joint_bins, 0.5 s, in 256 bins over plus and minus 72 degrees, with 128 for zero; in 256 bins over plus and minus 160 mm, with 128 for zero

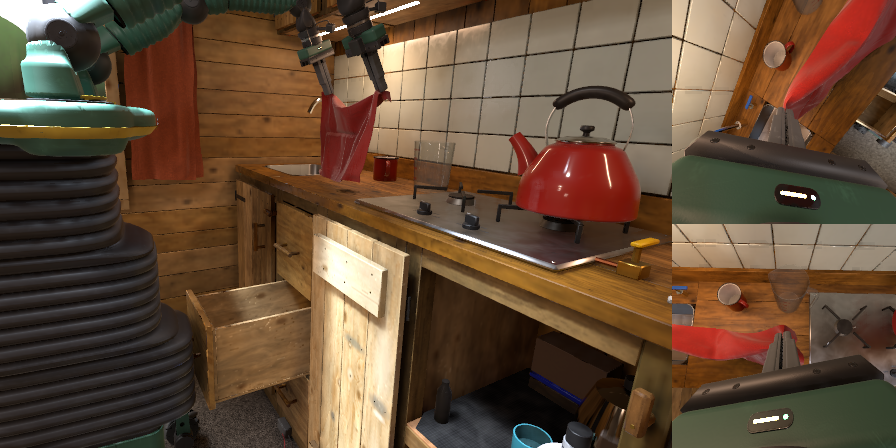R joints -2 50 11 43 -10 59 -9, 758 -122 1208, 49 5 -87, 30 -95 11, 2. L joints 0 50 9 39 -11 67 -65, 740 173 1210, 40 2 -91, -86 -32 -39, 2. Torso joints 737. Base. Camera 164 -1095 1117, 43 87 -25, 90 -43 4

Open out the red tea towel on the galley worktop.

129 124 128 130 128 114 127 3 134 119 133 138 127 112 106 6 128 128 128 128
